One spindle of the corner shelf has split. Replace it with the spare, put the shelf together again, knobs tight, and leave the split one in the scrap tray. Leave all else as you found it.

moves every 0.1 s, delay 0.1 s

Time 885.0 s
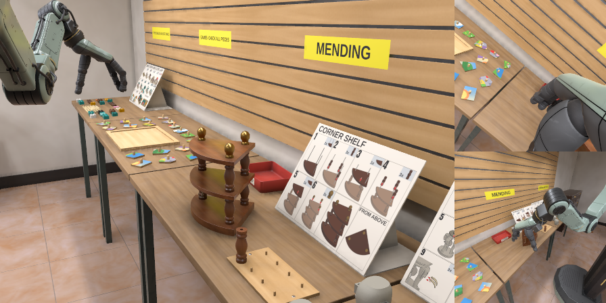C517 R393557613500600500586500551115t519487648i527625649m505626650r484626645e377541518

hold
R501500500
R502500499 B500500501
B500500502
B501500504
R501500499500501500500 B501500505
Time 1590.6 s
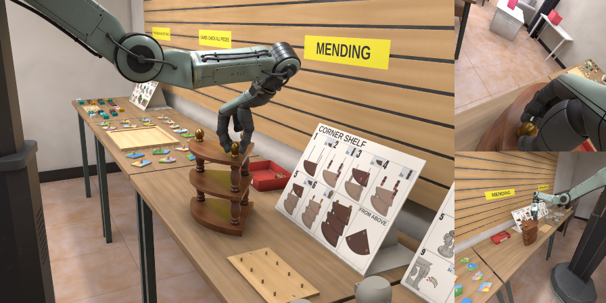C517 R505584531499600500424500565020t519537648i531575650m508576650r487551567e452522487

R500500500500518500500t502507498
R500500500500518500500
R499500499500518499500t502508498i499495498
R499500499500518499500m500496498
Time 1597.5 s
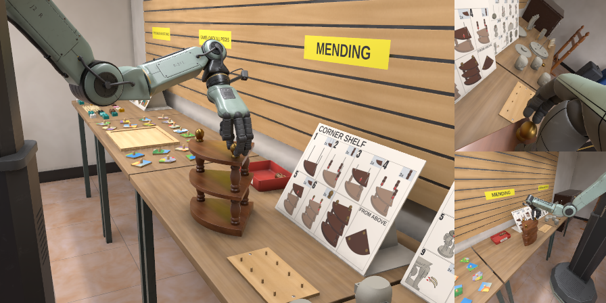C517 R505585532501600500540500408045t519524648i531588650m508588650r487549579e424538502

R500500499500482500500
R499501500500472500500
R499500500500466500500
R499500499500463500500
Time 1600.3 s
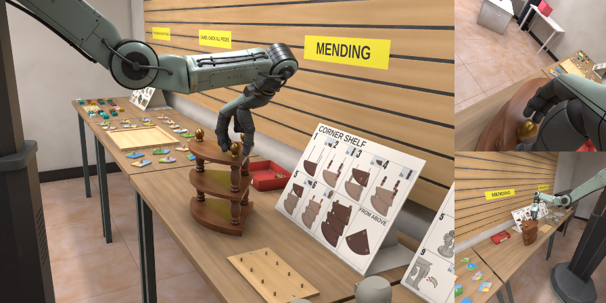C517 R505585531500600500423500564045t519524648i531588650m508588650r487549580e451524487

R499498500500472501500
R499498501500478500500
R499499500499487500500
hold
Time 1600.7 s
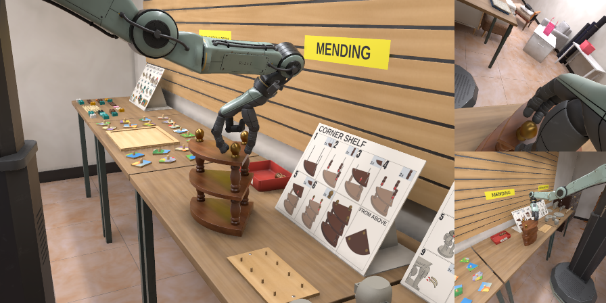C517 R505585531500600501403499526045t519524648i531588650m508588650r487549580e459509495

hold
R500500500t501501500i500499500m500499500
Rt501504500i500495500m500496500
Rt500508500i500492500m500493500
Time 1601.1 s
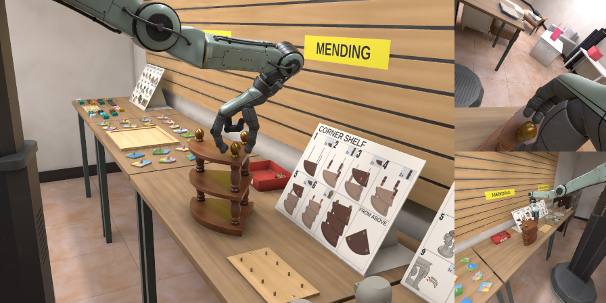C517 R505584531499600500403499522045t519524648i531588650m508588650r487549580e460507496

Rt500510500i500490500m500490500
Rt500510500i500495500m500490500
Rt500503500i500495500m500495500
Rt500503500i500497500m500497500
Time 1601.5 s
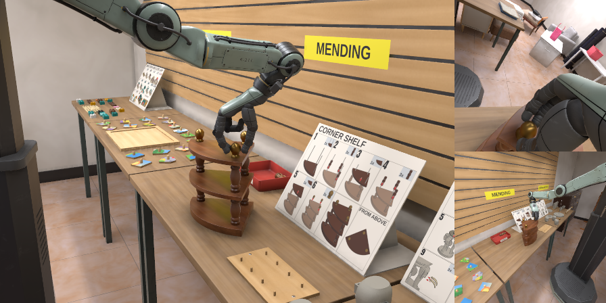C517 R505584531499600500403499522025t519534649i531578650m508578650r487549580e460507496

Rt501508498i499495499m500496499r500500499
Rt502517495i499492498m500492497r500500496
Rt502522492i498490496m499490495
Rt502518494i499492497m499492496r500500496
Rt501517495i499491498m499491497r500500497
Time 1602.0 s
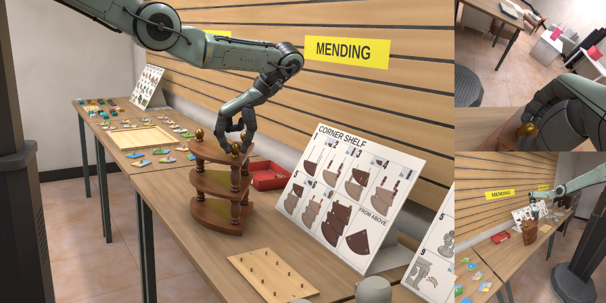C517 R505585531499600500403499522019t520537648i531575650m508576649r487549576e460507496

Ri499491498m500491497r500500497
Rt502518495r500500497
Rt502516495i498492497m500492497r500501497
Rt501513497i499494498m500494498r500501497
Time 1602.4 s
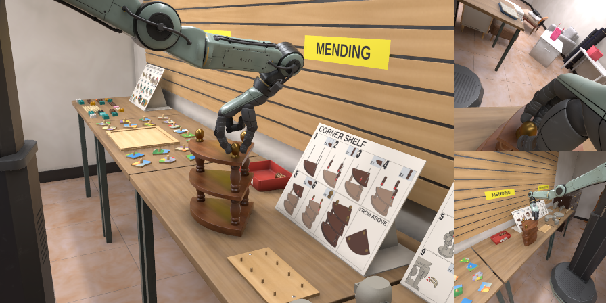C517 R505584531499600500403499522019t519537648i531574650m508575649r487549573e460507496

R500499500500503500500t501511497i499495498r500501497
R500499500500507499500r500501497
R500500499500512499500t501510498i499495499m500495498
R500499499500516500500r500502499
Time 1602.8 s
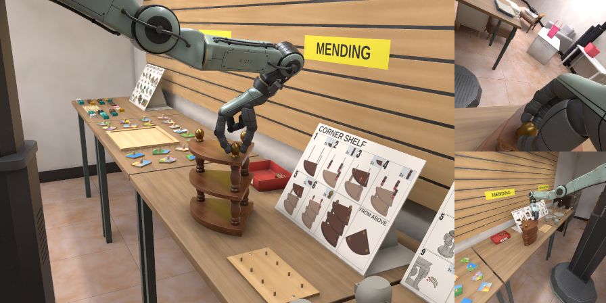C517 R505584531500600500404500527020t519536648i531575650m508575650r487550569e459510495

R500500499500518500500m500494498
R500500499501518500500t501511497
R499500500501518500500t501509497m500494498
R499500500500518500500t501508498i499496499m500495498
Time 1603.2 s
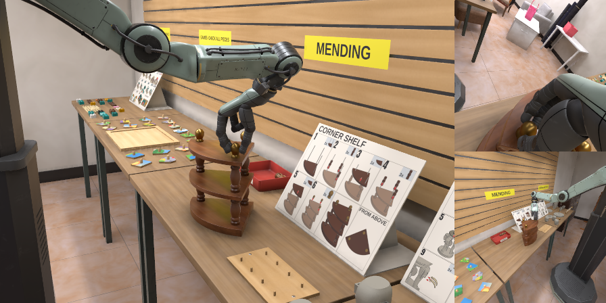C517 R505584531500600500414500551020t519537648i531575650m508576650r487552568e454519489

R500500500500518500500t502507498
R500500499500519500500t502508498i499497499
R500500499500518500500
R500500500500518500500t501509498i499496499
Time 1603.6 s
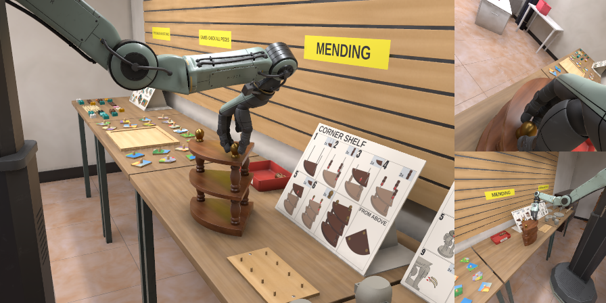C517 R505584531500600500432500574020t519536648i531575650m508576650r487552568e448527485

R500500500501518500500t501511498i499495499m500494498
R499500500501518499500t501511497i499494498
R499500500500518499500i499495498
R499500500500518500500t501508498m500495498
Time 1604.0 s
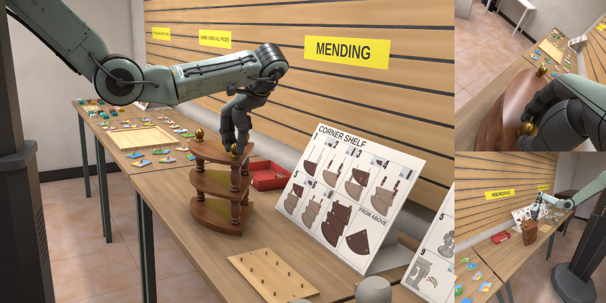C517 R504584531500600500455500590020t519537649i531575650m508576650r487552568e441534480

R500500500500518500500t502507498i499496499
R500500500500518500500t502509498m499494498
R499500500500517500500t501511497i499495499
R499500500500517500500t501512497
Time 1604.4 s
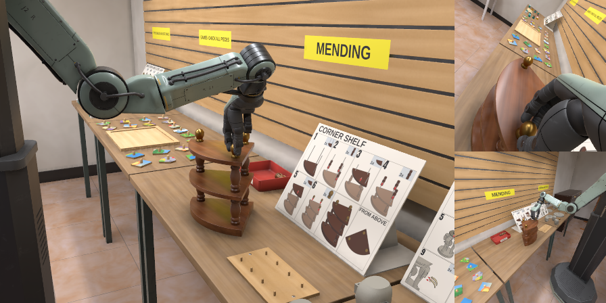C517 R504584531500600500482500598020t520536648i531575650m508575650r487552568e434540478

R499500500500518500500t501511497
R499500500500518499500
R499500500500518499500
R499500500500518500500t502509498
